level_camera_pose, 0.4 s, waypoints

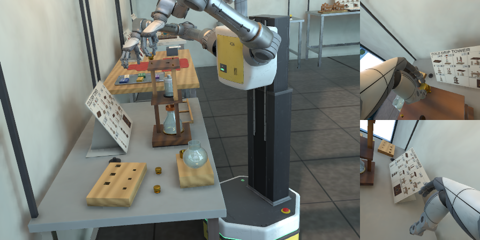R -303 411 2056, 0 100 0, -65 0 -76, 89, tips 10 -1 133, 26 104 135, 7 104 135, -11 44 71. L -158 291 1681, 0 100 0, 68 0 73, 15, tips 16 -33 134, 26 -66 135, 7 -63 135, -12 -47 60. Base. Camera 727, -3 35 94, 100 7 0
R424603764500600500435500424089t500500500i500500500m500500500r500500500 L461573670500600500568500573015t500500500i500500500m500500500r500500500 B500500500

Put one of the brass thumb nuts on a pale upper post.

L461578670501600500569499573001t498485496i498510497m499505497 B500499500
